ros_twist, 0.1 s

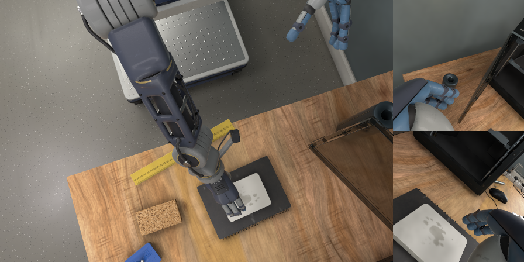R 804 -42 77, 1 21 -98, 99 11 3, 81, tips 13 -19 98, 17 98 99, 3 99 100, -10 99 97. L 617 139 415, 73 -43 -53, -27 -89 35, 81, tips 13 10 103, 18 -89 104, 3 -89 105, -11 -90 102. Camera 787 -130 953, -16 6 -99, 31 95 0

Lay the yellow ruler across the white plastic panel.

right_twist: {linear: {x: -0.181, y: -0.131, z: 0.009}, angular: {x: 0.22, y: 0.07, z: 0.10}}
right_gripper: {position: 0.081}
right_thumb: {thumb_x: 0.000, thumb_y: 0.000, thumb_z: 0.000}
right_index: {index_x: 0.000, index_y: 0.000, index_z: 0.000}
right_middle: {middle_x: 0.000, middle_y: 0.000, middle_z: 0.000}
right_ring: {ring_x: 0.000, ring_y: 0.000, ring_z: 0.000}
left_twist: {linear: {x: 0.000, y: -0.001, z: 0.000}, angular: {x: 0.00, y: 0.00, z: 0.00}}
left_gripper: {position: 0.081}
left_thumb: {thumb_x: 0.000, thumb_y: 0.000, thumb_z: 0.000}
left_index: {index_x: 0.000, index_y: 0.000, index_z: 0.000}
left_middle: {middle_x: 0.000, middle_y: 0.000, middle_z: 0.000}
left_ring: {ring_x: 0.000, ring_y: 0.000, ring_z: 0.000}
